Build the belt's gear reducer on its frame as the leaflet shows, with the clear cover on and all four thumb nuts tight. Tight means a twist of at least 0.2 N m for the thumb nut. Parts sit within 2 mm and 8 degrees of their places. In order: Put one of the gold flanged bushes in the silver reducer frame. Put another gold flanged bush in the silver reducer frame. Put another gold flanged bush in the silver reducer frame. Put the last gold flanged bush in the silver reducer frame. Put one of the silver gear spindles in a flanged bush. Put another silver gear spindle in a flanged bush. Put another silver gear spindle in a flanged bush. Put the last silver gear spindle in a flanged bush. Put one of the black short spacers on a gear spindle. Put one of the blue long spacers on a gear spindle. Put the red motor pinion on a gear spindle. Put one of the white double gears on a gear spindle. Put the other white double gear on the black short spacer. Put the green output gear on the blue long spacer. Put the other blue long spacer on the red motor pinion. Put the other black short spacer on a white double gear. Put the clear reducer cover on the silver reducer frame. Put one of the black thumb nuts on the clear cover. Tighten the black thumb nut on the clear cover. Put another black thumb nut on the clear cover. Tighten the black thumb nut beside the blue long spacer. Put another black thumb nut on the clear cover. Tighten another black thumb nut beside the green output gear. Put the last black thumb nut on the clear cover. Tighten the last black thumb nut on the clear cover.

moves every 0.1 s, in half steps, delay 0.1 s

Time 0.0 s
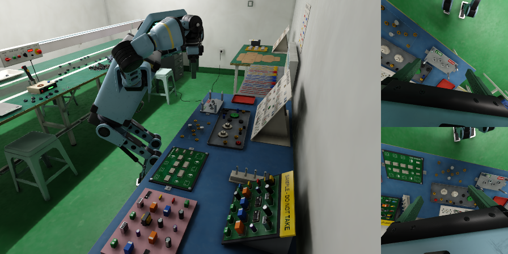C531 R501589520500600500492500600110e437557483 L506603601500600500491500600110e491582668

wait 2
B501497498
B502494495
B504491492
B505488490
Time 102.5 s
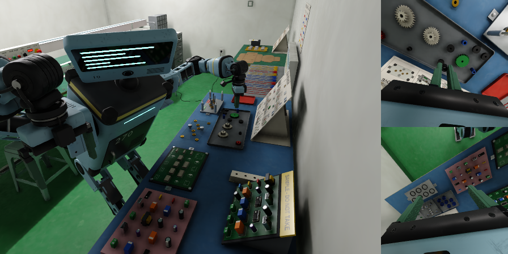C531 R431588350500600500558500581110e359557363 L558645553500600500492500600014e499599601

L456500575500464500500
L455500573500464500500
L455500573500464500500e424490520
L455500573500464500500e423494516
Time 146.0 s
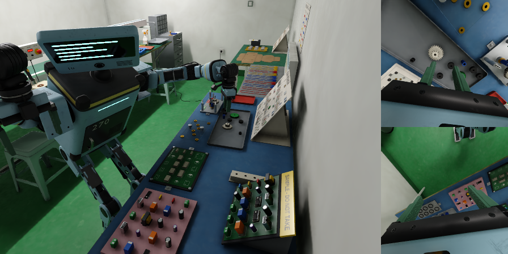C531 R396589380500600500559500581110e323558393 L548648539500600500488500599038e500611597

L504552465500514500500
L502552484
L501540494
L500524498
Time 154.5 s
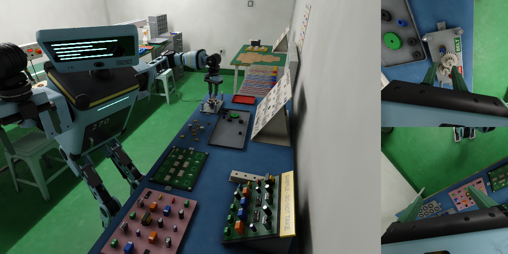C531 R395588380500600500559500581110e323557393 L535646595500600499426501568034e467600629

L573498426500506500530
L573500426500504500500
L571500426502504500500
L571506426502504498500
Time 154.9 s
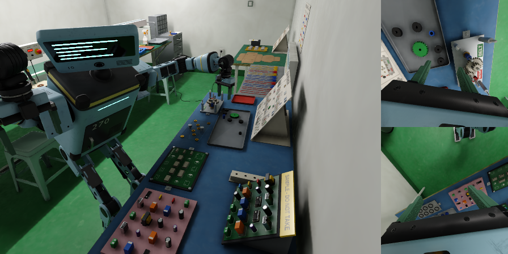C531 R396589380500600500559500581110e323557393 L551646579499600500429500570064e486606616

L569514428500504498500
L553536446500504500500
L531560469
L513566489
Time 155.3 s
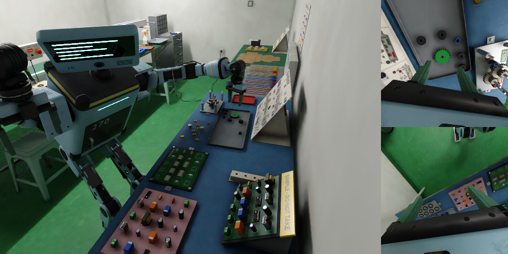C531 R396589380500600500559500581110e323557393 L563653567499600500431499572064e497611603

L504554498
L502536500
L500520500
L500508500
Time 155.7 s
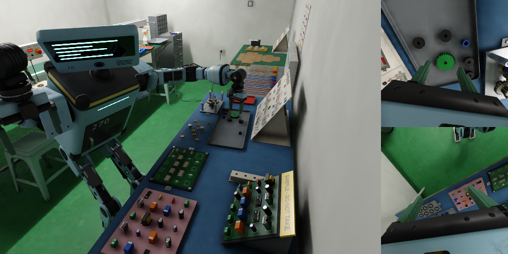C531 R396589380500600500559500581110e323557393 L563662567499600500431500572064e496613603

L500502500
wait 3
L498506502
L496514502
L496524502
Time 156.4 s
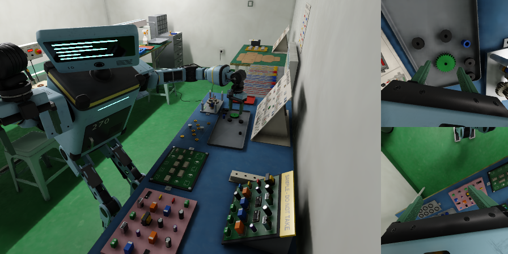C531 R396589380500600500559500581110e323557393 L563663567500600500431500572064e496614604

L498528502
L498526502
L500518502500500498500
Le500496502
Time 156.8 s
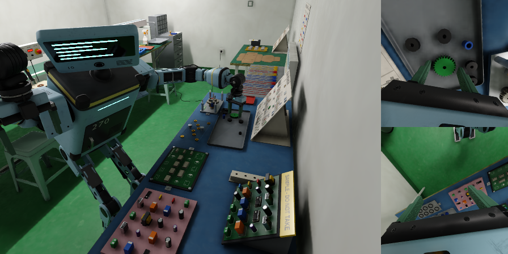C531 R396589380500600500559500581110e323557393 L563669567500600500431500572064e495615604

L500502500
hold
L500500498500500500460
L500500500500500500460
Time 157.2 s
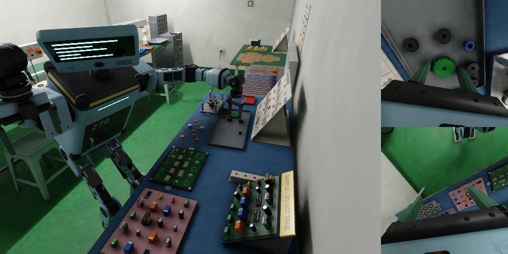C531 R396589380500600500559500581110e323557393 L563669567500600500431500572064e495614605

L500500500500500500460
L500500500500500500490
L500500500500500500490
L500500500500500500490
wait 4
L500490500
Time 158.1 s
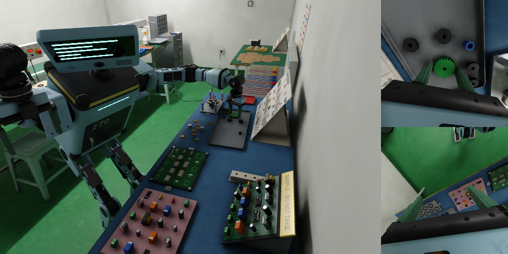C531 R396589380500600500559500581110e323557393 L563669567500600500431500572054e495614605

L500476500
L500454500
L498436500
L494418505500498500500
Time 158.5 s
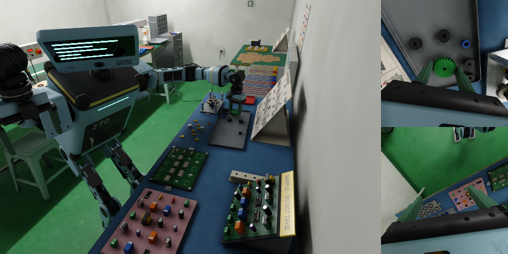C531 R396589380500600500559500581110e323557393 L563660567501600500431501572054e495612605

L487412511500494502500
L472434523500482502500
L457462533500472500500
L448484542500466500500
